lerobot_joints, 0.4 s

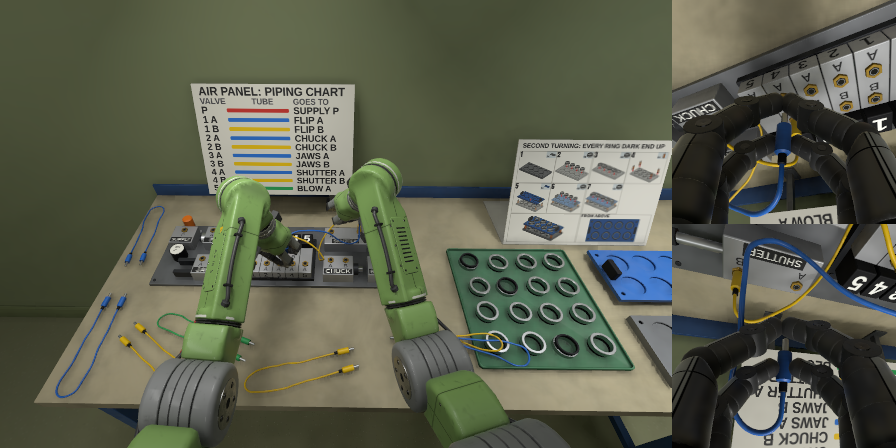R joints -15 26 23 73 35 -104 -60, 708 -23 173, 56 18 -81, -31 95 0, 0, tips 19 -7 146, 18 5 146, -18 11 146, -18 -12 147. L joints -4 -2 69 45 45 -117 -70, 613 130 124, 28 -13 -95, 42 91 0, 0, tips 18 5 146, 18 -8 146, -18 -12 146, -18 12 146. Torso joints 776. Base. Head 0 46. Camera 116 1 744, 70 0 -72, 0 -100 0
{"right_j1.pos": -14.8, "right_j2.pos": 25.8, "right_j3.pos": 23.0, "right_j4.pos": 73.3, "right_j5.pos": 34.6, "right_j6.pos": -104.0, "right_j7.pos": -60.2, "right_grip.pos": 0, "right_thumb_x.pos": 18.6, "right_thumb_y.pos": -7.4, "right_thumb_z.pos": 146.1, "right_index_x.pos": 18.4, "right_index_y.pos": 5.5, "right_index_z.pos": 145.8, "right_middle_x.pos": -18.4, "right_middle_y.pos": 11.2, "right_middle_z.pos": 146.2, "right_ring_x.pos": -18.4, "right_ring_y.pos": -11.9, "right_ring_z.pos": 146.8, "left_j1.pos": -4.4, "left_j2.pos": -1.7, "left_j3.pos": 69.0, "left_j4.pos": 45.0, "left_j5.pos": 45.3, "left_j6.pos": -116.9, "left_j7.pos": -69.8, "left_grip.pos": 0, "left_thumb_x.pos": 18.4, "left_thumb_y.pos": 4.6, "left_thumb_z.pos": 146.4, "left_index_x.pos": 18.4, "left_index_y.pos": -7.5, "left_index_z.pos": 146.3, "left_middle_x.pos": -18.4, "left_middle_y.pos": -12.0, "left_middle_z.pos": 146.5, "left_ring_x.pos": -18.4, "left_ring_y.pos": 11.6, "left_ring_z.pos": 146.3, "t1.pos": 776.0, "forward.pos": 0.0, "left.pos": 0.0, "turn_left.pos": 0.0, "pan.pos": 0.0, "tilt.pos": 45.7}

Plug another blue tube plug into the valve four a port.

{"right_j1.pos": -14.8, "right_j2.pos": 25.6, "right_j3.pos": 23.1, "right_j4.pos": 73.6, "right_j5.pos": 34.7, "right_j6.pos": -104.2, "right_j7.pos": -60.1, "right_grip.pos": 0, "right_thumb_x.pos": 18.6, "right_thumb_y.pos": -4.8, "right_thumb_z.pos": 145.1, "right_index_x.pos": 18.4, "right_index_y.pos": 1.2, "right_index_z.pos": 143.8, "right_middle_x.pos": -18.4, "right_middle_y.pos": 6.1, "right_middle_z.pos": 144.6, "right_ring_x.pos": -18.4, "right_ring_y.pos": -5.9, "right_ring_z.pos": 144.7, "left_j1.pos": -4.4, "left_j2.pos": -2.0, "left_j3.pos": 69.2, "left_j4.pos": 45.2, "left_j5.pos": 45.4, "left_j6.pos": -117.0, "left_j7.pos": -69.7, "left_grip.pos": 0, "left_thumb_x.pos": 18.4, "left_thumb_y.pos": 0.0, "left_thumb_z.pos": 144.4, "left_index_x.pos": 18.4, "left_index_y.pos": -1.5, "left_index_z.pos": 143.4, "left_middle_x.pos": -18.4, "left_middle_y.pos": -4.6, "left_middle_z.pos": 143.8, "left_ring_x.pos": -18.4, "left_ring_y.pos": 4.8, "left_ring_z.pos": 143.8, "t1.pos": 776.0, "forward.pos": 6.8, "left.pos": 0.0, "turn_left.pos": 0.0, "pan.pos": 0.0, "tilt.pos": 45.7}
